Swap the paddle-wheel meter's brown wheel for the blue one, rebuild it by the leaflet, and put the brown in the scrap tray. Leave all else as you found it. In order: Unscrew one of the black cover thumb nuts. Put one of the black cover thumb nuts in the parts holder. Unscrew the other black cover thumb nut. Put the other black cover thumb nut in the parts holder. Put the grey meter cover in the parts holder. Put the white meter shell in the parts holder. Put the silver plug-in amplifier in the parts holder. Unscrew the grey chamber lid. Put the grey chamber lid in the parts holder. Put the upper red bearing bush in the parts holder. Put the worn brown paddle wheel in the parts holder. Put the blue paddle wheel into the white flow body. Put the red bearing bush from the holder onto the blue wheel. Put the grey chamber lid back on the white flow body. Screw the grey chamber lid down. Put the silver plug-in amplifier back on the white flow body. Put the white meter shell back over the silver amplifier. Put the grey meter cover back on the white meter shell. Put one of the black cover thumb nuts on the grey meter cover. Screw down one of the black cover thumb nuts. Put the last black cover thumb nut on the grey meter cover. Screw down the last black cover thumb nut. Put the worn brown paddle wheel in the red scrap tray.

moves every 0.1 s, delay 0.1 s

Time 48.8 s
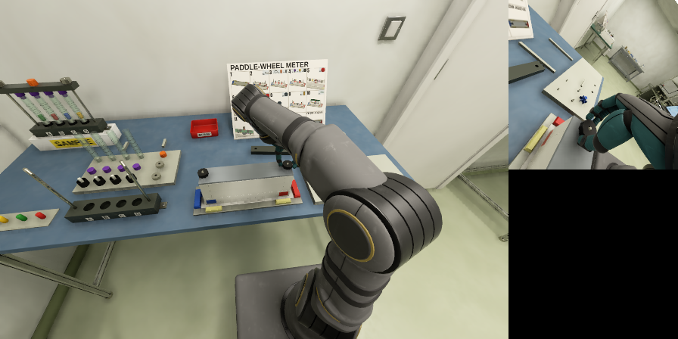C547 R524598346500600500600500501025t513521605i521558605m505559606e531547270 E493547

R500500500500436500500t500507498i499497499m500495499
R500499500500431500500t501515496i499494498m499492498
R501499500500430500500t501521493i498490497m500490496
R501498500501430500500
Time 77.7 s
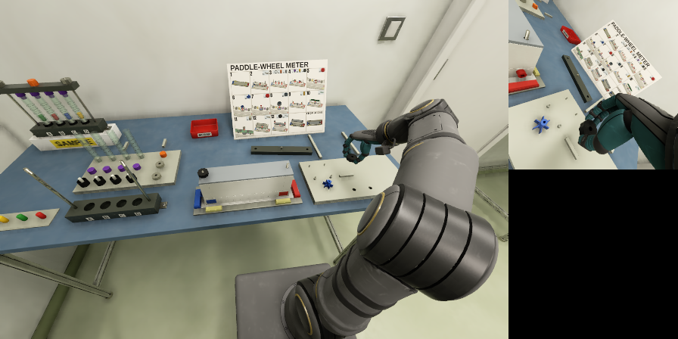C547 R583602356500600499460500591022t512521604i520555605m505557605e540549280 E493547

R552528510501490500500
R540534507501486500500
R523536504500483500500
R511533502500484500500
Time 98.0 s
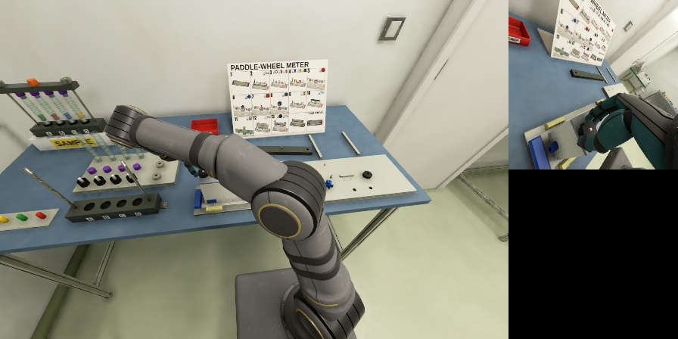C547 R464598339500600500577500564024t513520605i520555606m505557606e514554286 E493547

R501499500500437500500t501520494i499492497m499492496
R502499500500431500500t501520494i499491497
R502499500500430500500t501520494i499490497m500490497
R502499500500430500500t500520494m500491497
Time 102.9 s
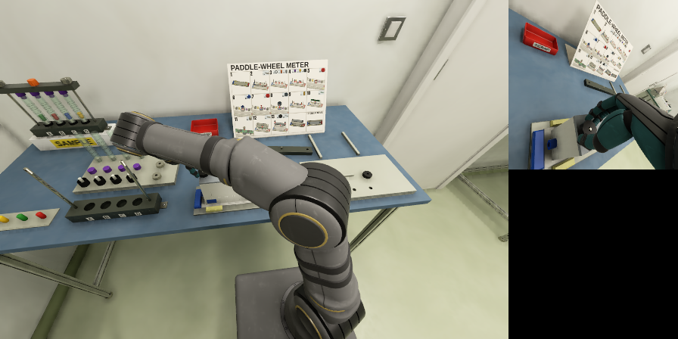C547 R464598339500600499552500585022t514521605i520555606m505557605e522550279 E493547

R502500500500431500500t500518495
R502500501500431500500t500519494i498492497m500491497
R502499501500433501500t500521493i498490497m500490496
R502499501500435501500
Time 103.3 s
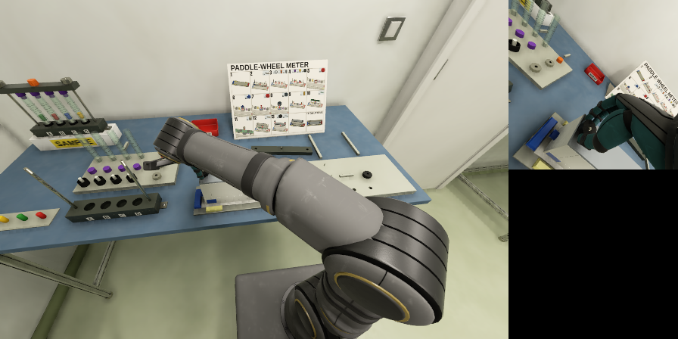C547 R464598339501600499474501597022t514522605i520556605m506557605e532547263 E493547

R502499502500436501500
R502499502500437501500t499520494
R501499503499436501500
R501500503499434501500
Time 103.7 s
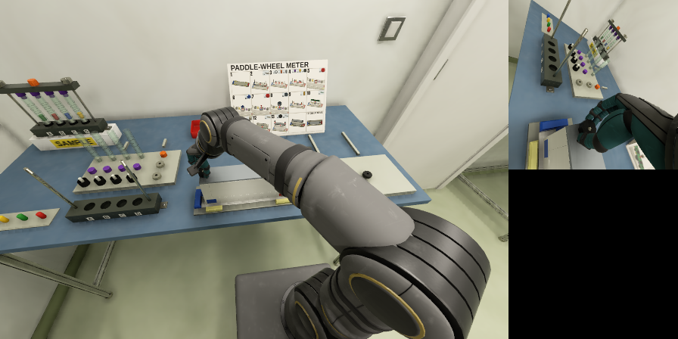C547 R464598339501600500415501553022t515522605i520556606m506557605e534547265 E493547

R501500503499431501500
R501500503499430501500
R501500503499430501500t497520494
R500500502499430501500
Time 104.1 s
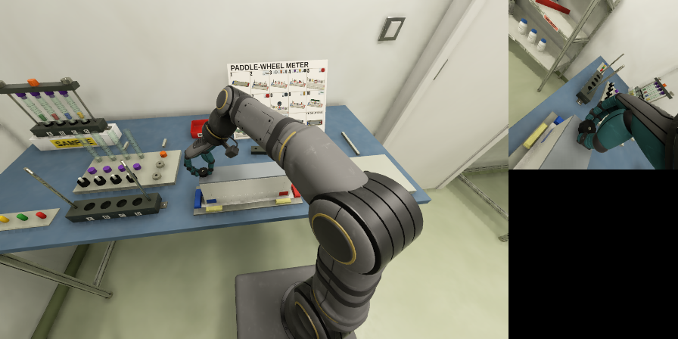C547 R464597339501600501403501476022t515522605i520556606m506557605e527550280 E493547

R500500502499435501500
R500500502498446500500e472526543
R500500502499467500500t498512497i499494498m499495498
R500500501499495499500t500501500i500499500m500499500
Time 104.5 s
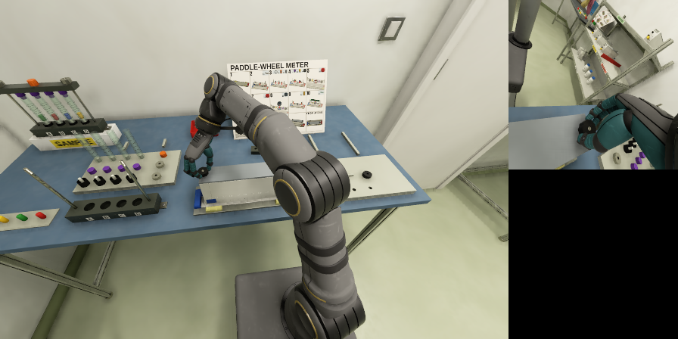C547 R464597339500600501438500422022t514521605i520556606m506557605e518557295 E493547

R500500501499522500500t500499500i500501500m500501500
R500500501499546500500t500498500i500501500m500501500
R500500501499560500500t500498500i499502500m500502500
R501499500500568500500t500497500i499502500m500503500
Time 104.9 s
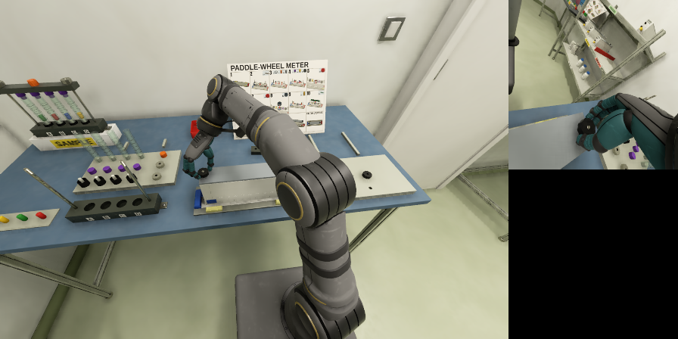C547 R464598339500600500412500452027t515519605i520559606m506559605e523552286 E493547

R501499500500569500500t499494500i499506500m500506500
R502499500500570500500t499495499i500505499m500504499
R501499500500569500500t498497500m500502500
R500499500500567500500t499500500
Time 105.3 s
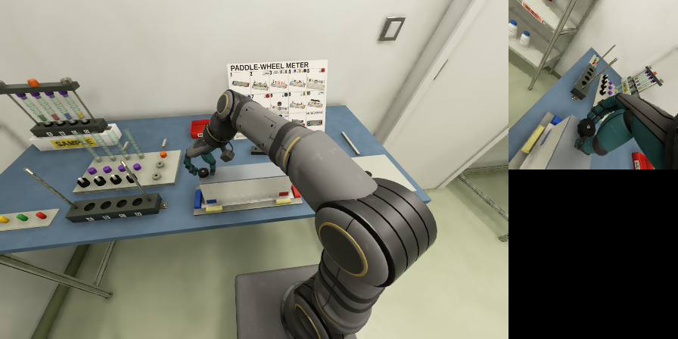C547 R464598339501600499405501531037t514514605i520564605m506563605e532547269 E493547

R499498500501565501500t499501500
R499498500501563501500
R499498501501564500500
R500499501501565500500
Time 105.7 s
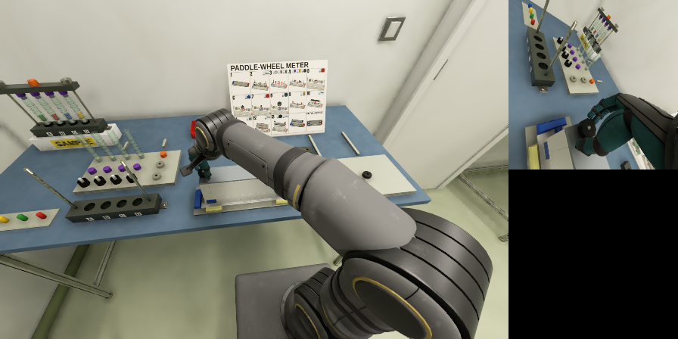C547 R464598339500600499460502592036t513515605i520564605m506563605e534547262 E493547

R500499502501568500500
R500498502501570500500
R500498502501571500500
R500499502501571499500
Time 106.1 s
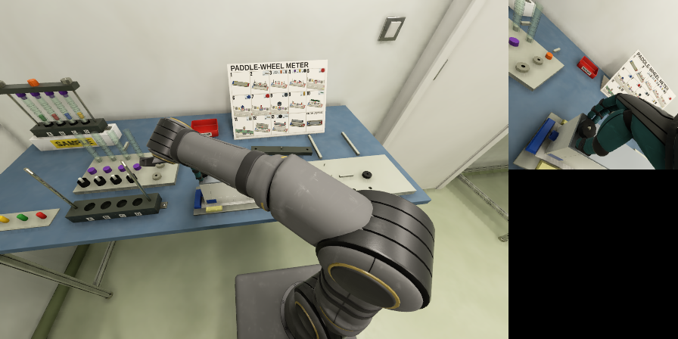C547 R464598339499600499529502596036t513515605i520564605m506563605e526548272 E493547

R501499501501569499500t500503500i500498501m500497500
R501500501501559498500t500505500i500496501m500494500
R501500500500544498500t500505500i500496500
R501500500500517499500t500505500i500494500m500494500
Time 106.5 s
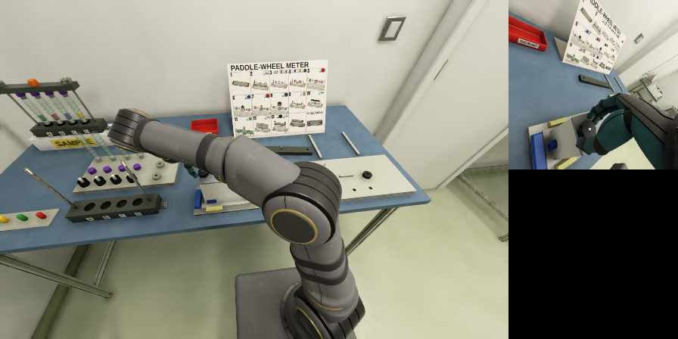C547 R464598339500600500584500554029t513518605i520561606m506559606e513555286 E493547

R501500500500490500500t500500499i500494500m500494500
R501499500500462500500t500499500i500495500m499499500
R501499500500444500500i500494500
R500499500500434500500t500505499i500498499m500497498
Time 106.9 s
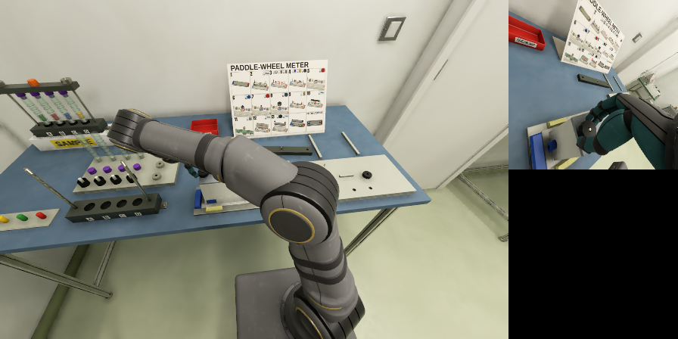C547 R464598339500600500565500576026t513518605i520556606m505558606e519552281 E493547

R501499500500431500500t500512497i499494498m500492497
R501500500500431500500t501519495i499491497m500489496
R501499500500431500500t501519495i499490497
R501499500500433501500
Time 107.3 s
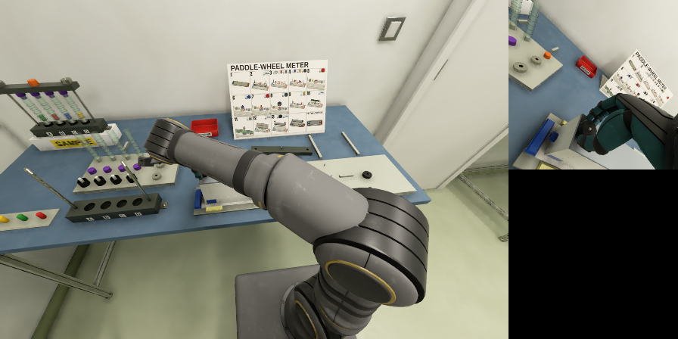C547 R464598339501600499490501599022t514521604i520555605m505556605e531547265 E493547

R502499501500435501500
R502499501500436501500t500517495
R502499502500437501500m499490496
R502499502500435501500
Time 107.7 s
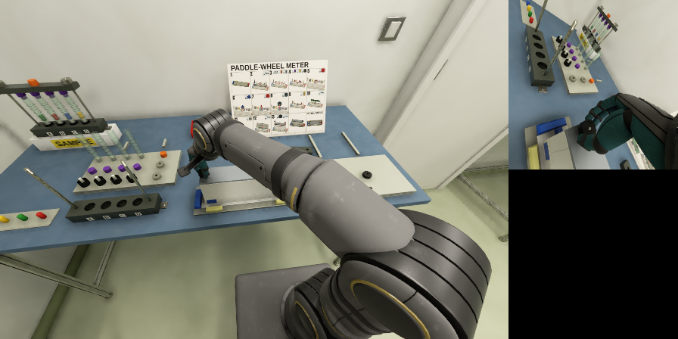C547 R464598339501600500419501558022t515521604i520555605m505556605e534547263 E493547

R501499502499433501500
R501499502499431501500
R501499502499430501500
R501499503499430501500t498517495m500490497
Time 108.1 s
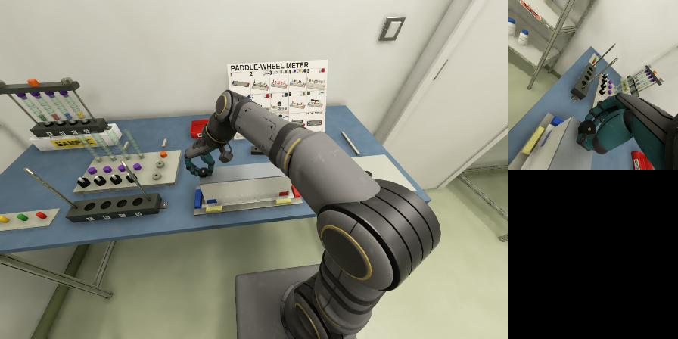C547 R464598339501600501400501492022t515521604i520555605m505556605e528548276 E493547

R501499502499430501500
R501500502498437501500
R501500502498449500500
R501500502499466500500t496517495
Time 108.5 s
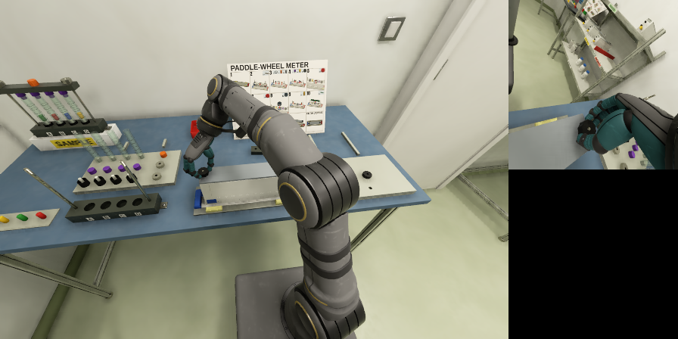C547 R464598339500600500433500426022t515521604i521555605m505555606e520556294 E493547

hold
R500500501500493500500
R500500501
hold
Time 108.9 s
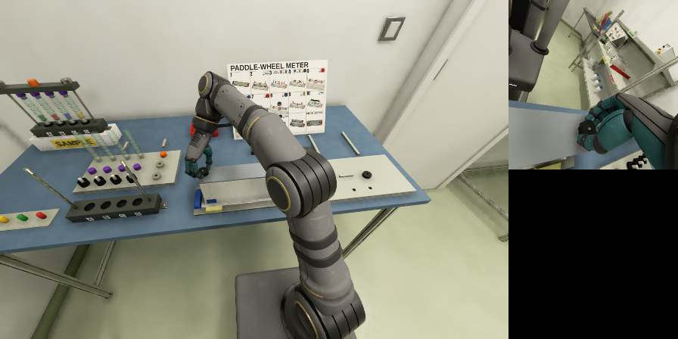C547 R464598339499600501445500417022t514521604i520555605m505556606e517559297 E493547

R500500501500500500500
hold
hold
hold
hold
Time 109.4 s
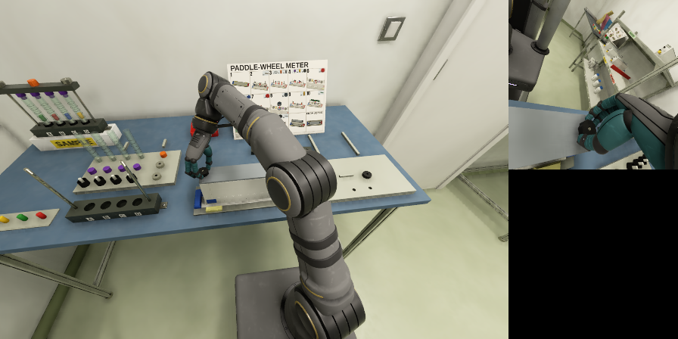C547 R464598339499600501445500416022t514521604i520555605m505556606e518558297 E493547

R500500502499511499500t498510498i499495499m500494498
R500500502499524499500t500501500i500499500m500499500
R500499502499543499500t500499500i500501500m500501500
R500500501500557500500t500499500i500502500m500501500
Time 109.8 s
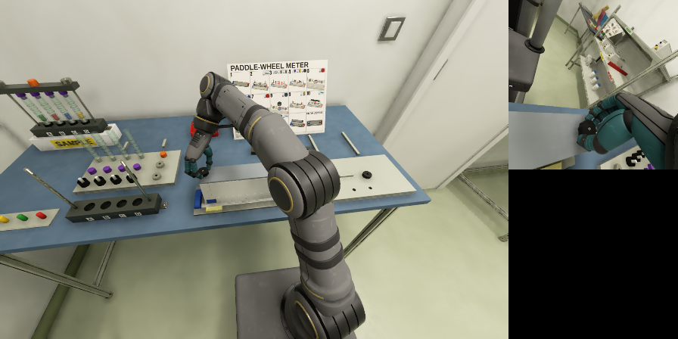C547 R464598339500600500433500426024t514520605i521556606m505557606e520555292 E493547

R500500501500566500500t500498500i500502500m500502500
R501499500500569500500t500497500i500502500m500503500
R501499500500570500500t500494500i499506500m500507500
R501499500500570501500t499495500
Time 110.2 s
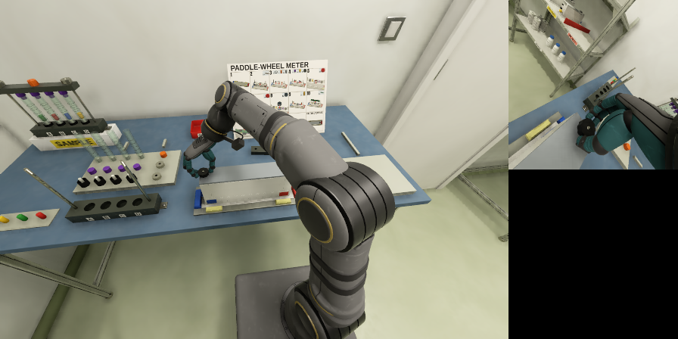C547 R464598339501600500400501492029t514517605i521559606m505559606e529548274 E493547

R501499500500568501500t499498500i499504500
R500498500500565501500
R500498501501564501500
R499499501501563500500t499501500
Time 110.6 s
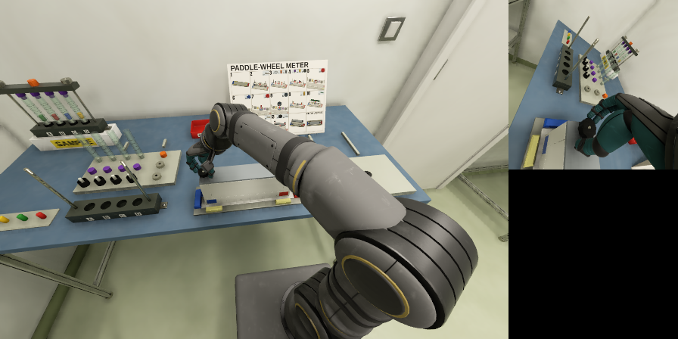C547 R464598339501600499424501565037t513514605i520564606m505564606e534547263 E493547

R499499501501565500500m500499499
R499498501501567500500
R500498502501569500500
R501498502501570500500
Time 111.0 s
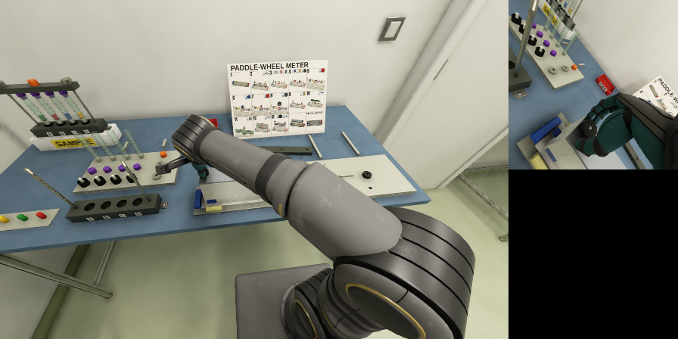C547 R464598339500600499490501599036t512515605i520564606m505563605e530547267 E493547

R501499502501571499500
R501499502501571499500t500501500i500498500
R500500501501564499500t500505500i500494500m500495500
R501500501501552499500
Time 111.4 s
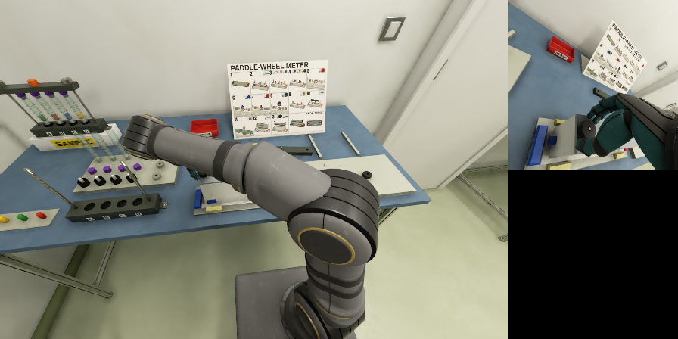C547 R464597339499600500566501575035t512515605i520563606m505563605e517553284 E493547

R501500500500528499500t500505500i500494500
R501500500500501499500t500505500i500493500m500495500
R501499500499472499500i500494500m500501500
R501499500500450500500t500501500i500498500m500499500
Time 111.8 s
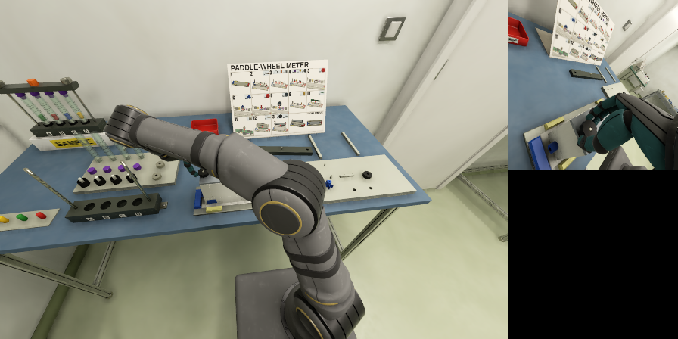C547 R464598339500600500581500558025t513520605i520556606m505559605e514555286 E493547

R501499500500437500500t500508498i499495498m500496499
R502499500500432500500t501515496i499492497m500492498
R502499500500431500500t501519494i499490496m500492497
R502499500500431500500t500518494
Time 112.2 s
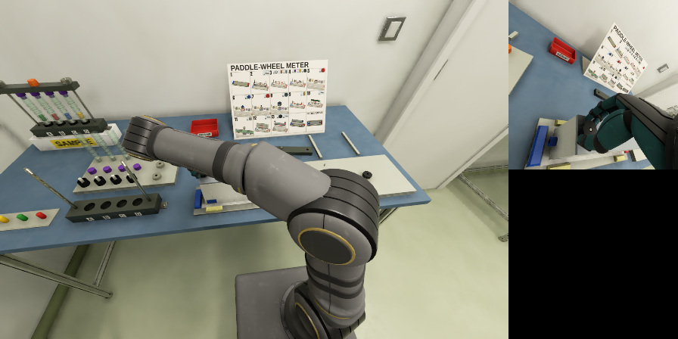C547 R463598339500600499529501596022t514521604i520555605m505557605e527548271 E493547

R502499500500432501500t499519494i498489497m500491497
R503499501501434501500
R503498502501435501500
R503499503501436501500
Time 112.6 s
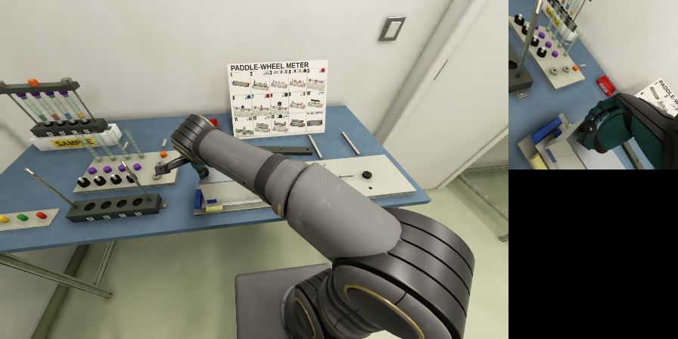C547 R463598339501600499451501587021t515522604i520555605m505557605e534547261 E493547

R502499503500436501500
R502499504499434501500t497518495
R501499504499432501500
R501499504500430501500
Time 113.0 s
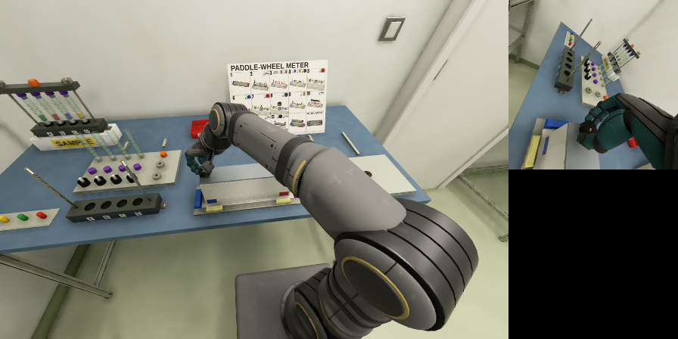C547 R464598339501600500405501530021t515522604i520554606m505557605e531547271 E493547

R501499503500430501500
R501500503499430501500
R500500502499433501500
R500500502499444501500
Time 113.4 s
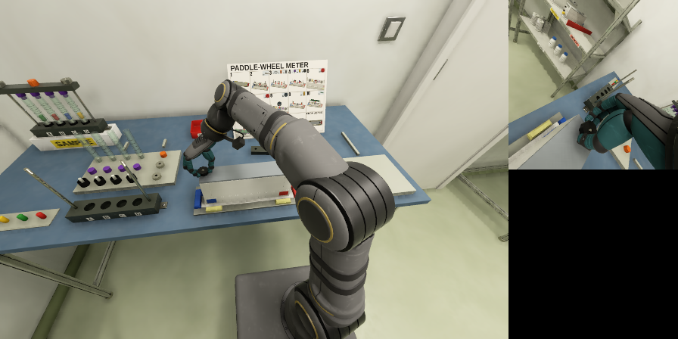C547 R464597339501600501413501451021t514521605i520554605m505556605e523553289 E493547

R500500502499461500500t498513496i499494498m500495498
R499500502499489500500t499503500i500499500m500499500
R499500501500516500500t500499500i500501500m500501500
R499500501500542500500t499499500i500501500m500502500
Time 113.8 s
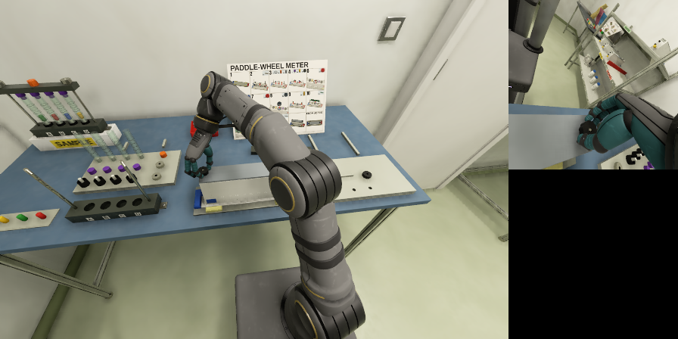C547 R464597339500600500438500422023t515520605i521555606m506557605e519557295 E493547

R500500501500558500500t499499500i499502500m500502500
R501500502500567500500t499498500i499501500m500502500
R502499501500570500500t500494499i499507499m500506500
R501499500500570500500t499494499i499508499m500504500
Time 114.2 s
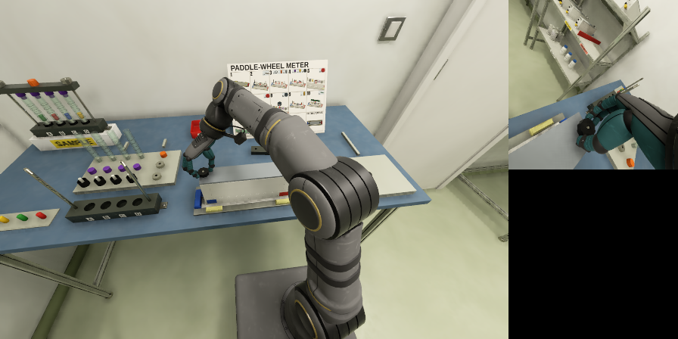C547 R464598339501600500403501476028t514518605i520558606m506559605e528549278 E493547

R501499500500569501500t499497500m500503500
R500499500501567501500t499500500i500502500m500501500
R500499500501565501500
R500499500501563500500
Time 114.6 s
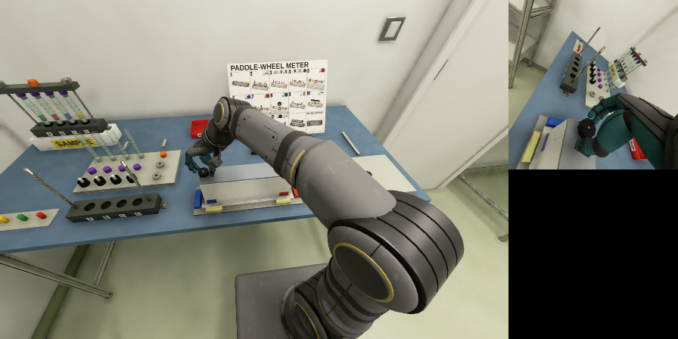C547 R464598339501600499416501554037t513514605i520565605m506563605e534547264 E493547

R500499500501563500500i500499500
R500499501501565500500
R499498502501567500500
R500498502501569499500
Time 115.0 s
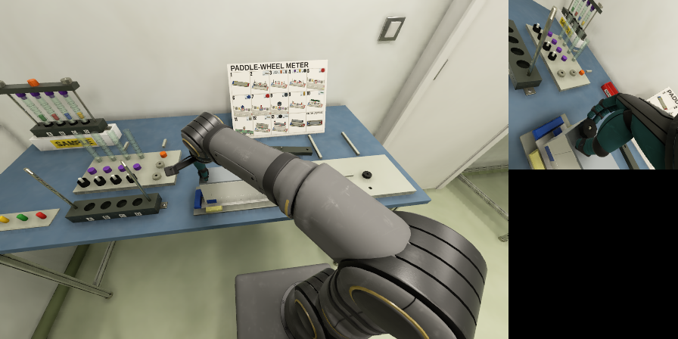C547 R464598339500600499475501597036t513515604i520564605m506563605e531547264 E493547

R500498502501570499500
R501498502501571499500e460515552
R501499502501570499500t500502500i500499500m500498500
R501500501501561499500t500505500i500495500m500495500
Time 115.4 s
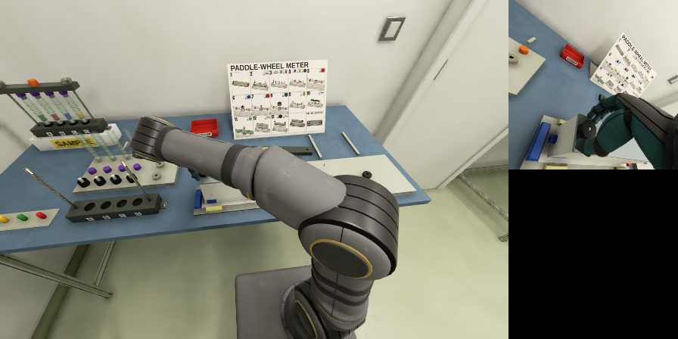C547 R464597339499600499553501585036t513515604i520564605m506563605e520551280 E493547

R501501500500549498500
R501500500500531498500t500505500i500495500m500495500
Rt500504500i500495500m500498500
R501500500t500504500i500495500m500501500
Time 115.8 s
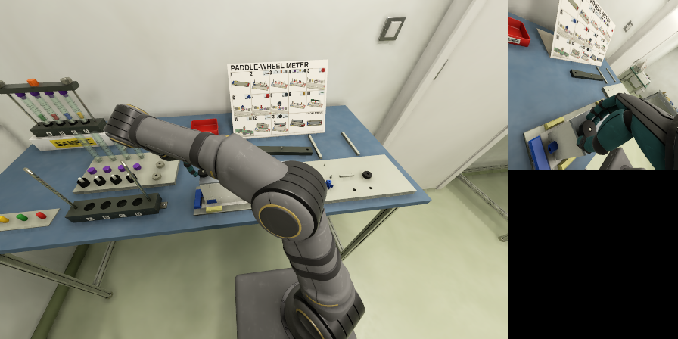C547 R464597339500600500589500545027t513519604i520559605m506559605e510557288 E493547

Rt500499500i500495500
Rt500505499i500498499m500496499
Rt501511497i499496498m500493498
R501500500500491501500t501510498i499497499m500495499
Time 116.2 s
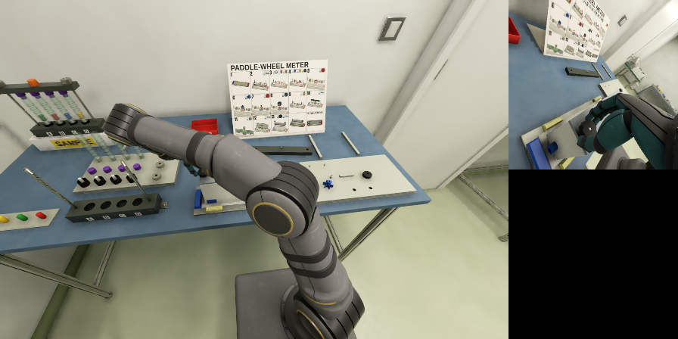C547 R464597339500600500590500544024t513520604i520556605m506558605e510557288 E493547

R501499500500480501500t501510498i499496499m500495499
R501499500500461501500t501512497i499495499m499494498
R501499501500446500500i499494499
R501499501500436500500
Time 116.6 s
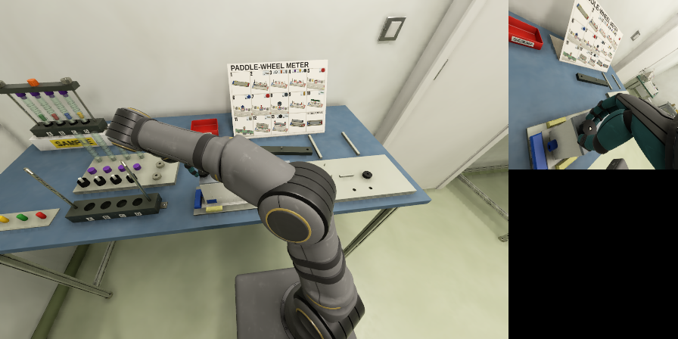C547 R464597339500600500561500580023t514521604i519556605m505557605e518552282 E493547

R501499501500432500500t500512497
R501499501500431500500t500514496i500494498m501494498
R502499501500431500500t500516496i500493498m501493498
R502499501500432501500t500518495i499492498m500492498
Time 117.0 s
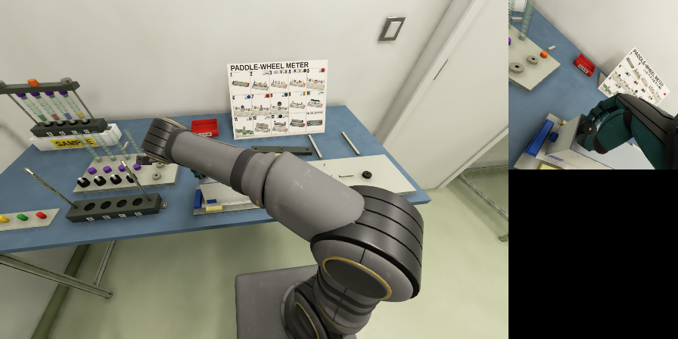C547 R464598339501600499494501600023t514521604i520556605m505557605e530547266 E493547

R502499502500434501500
R501499502500436501500t499518495
R501500503500437501500m500492497
R501500503500436501500
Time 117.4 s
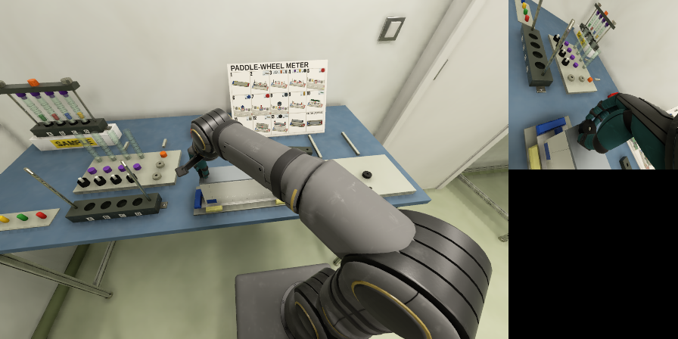C547 R464597339501600500426501568022t514522604i520556605m505557605e534547263 E493547

R501500503499434501500
R500499503499432501500
R500500503499430501500
R500500502499430501500
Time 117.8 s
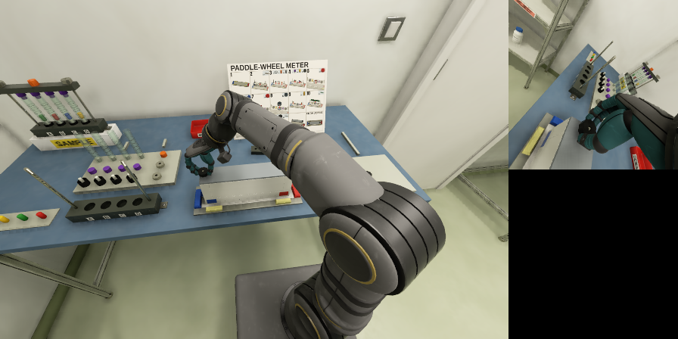C547 R464597339501600501400501496022t514522604i520556605m505557605e529548275 E493547

R500500502499430501500
R500500502499435501500t497517494
R500500502498446500500
R500500502498467500500t498510498i499495499m500496499
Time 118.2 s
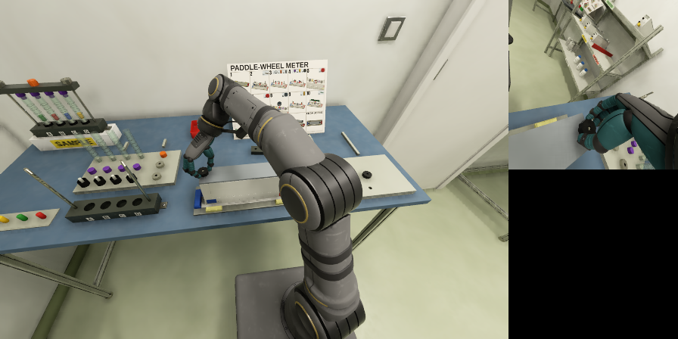C547 R464597339500600501431501428022t514522604i520556605m505557605e520556293 E493547

R500500501499495500500t500501500i500499500m500499500
R500500501500522500500t500499500i500501500m500501500
R500500501500546499500t500498500i500501500m500502500
R500500501499560499500t500498500i499502500m500502500
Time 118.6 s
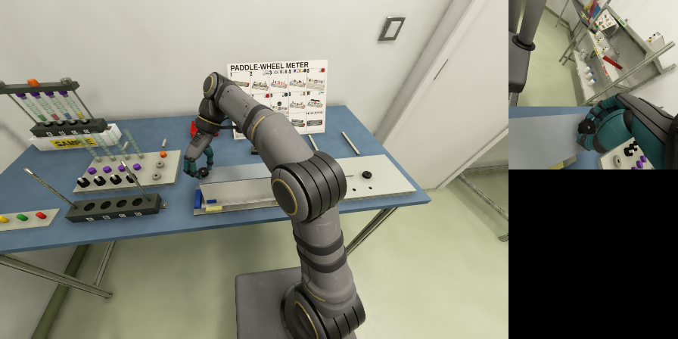C547 R464597339501600501418501443027t515519604i520559606m505558605e521554291 E493547

R501499500499568500500t500497500i499502500m500503500
R501499500500569501500t499495500i500505499m500504500
R501499500501570501500m500504500
R501499500500568500500t499497500i500503500
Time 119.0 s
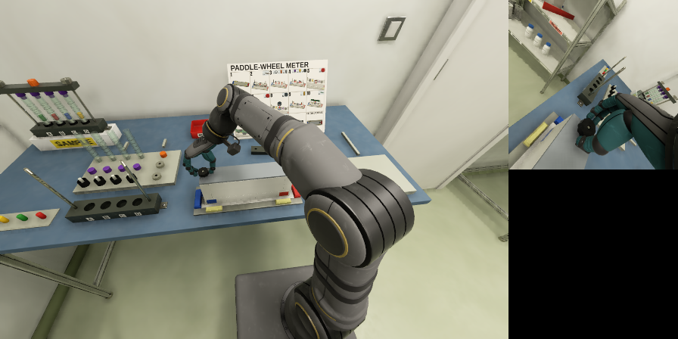C547 R464598339501600500401501511034t514516605i520563605m505562605e530548273 E493547

R500499500500566500500t499499500
R500498500501564500500t499500500
R499499500501564500500
R499498500501564500500
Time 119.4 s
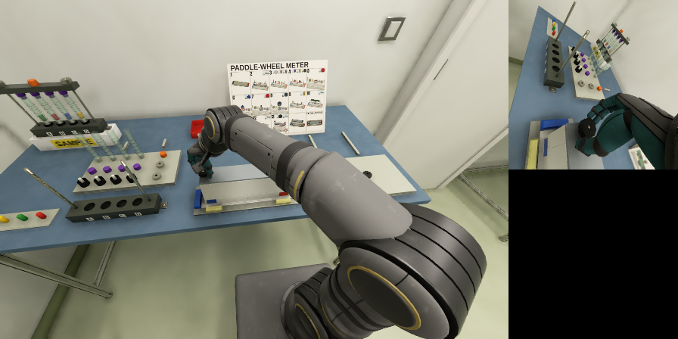C547 R464598339501600499444502583036t513515605i520564606m505564605e534547262 E493547

R499499501501566500500
R500498502501568500500
R500498502502569500500
R500498502502570499500
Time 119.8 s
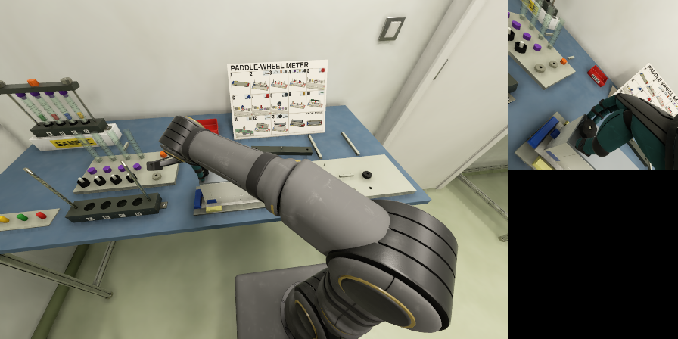C547 R464597339499600499519501598036t513515605i520564606m505564605e529547268 E493547

R500499502501570499500
R500499502501569499500t500503500i500496500m500497500
R501500501500559499500t500505500i500494500m500495500
R501500500500544498500t500505500
